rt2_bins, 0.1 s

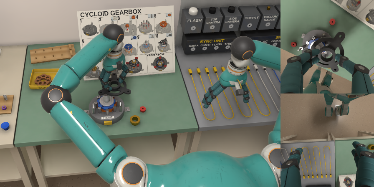R 346 -136 205, 0 0 -100, 0 100 0, 126, tips 0 -75 146, 12 74 147, -12 74 147. L 541 240 137, 1 0 -100, 47 -88 0, 39, tips 0 29 145, 12 -27 147, -12 -28 146. Base. Camera -420 301 1081, 68 -12 -72, -13 -99 4

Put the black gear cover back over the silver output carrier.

0 128 128 128 128 128 128 0 128 128 128 128 128 128 128 128 128 122 136 124 128 128 131 206 128 128 128 128 128 128 128 128 128 128 128 128
